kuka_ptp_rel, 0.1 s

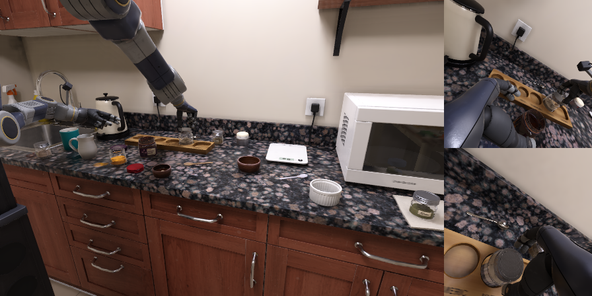R joints -6 53 -43 36 4 -56 52, 678 -52 102, -1 -1 -100, 98 -20 -1, 65, tips 14 4 124, 23 86 126, 6 83 125, -10 43 57, -22 41 52. L joints 54 -12 -22 98 60 -61 0, 458 179 163, 34 -85 -41, -90 -42 12, 79, tips 15 -1 125, 24 -94 125, 6 -94 125, -10 -40 66, -21 -39 59. Torso joints 825. Base. Camera -317 -605 409, 88 33 -35, 35 -94 -1

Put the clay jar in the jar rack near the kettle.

R: PTP_REL {A1 0.98, A2 0.69, A3 -1.59, A4 1.89, A5 1.44, A6 -1.86, A7 -0.01}
R: GRIP(81.2)
R: SET_index({index_x 0.2, index_y -1.4, index_z 0.2})
R: SET_ring({ring_x 0.1, ring_y -1.7, ring_z 4.9})
L: PTP_REL {A1 0.52, A2 -0.36, A3 0.90, A4 3.32, A5 -6.40, A6 -0.98, A7 4.57}
L: GRIP(80.0)
L: SET_index({index_x 0.0, index_y -1.6, index_z 0.0})
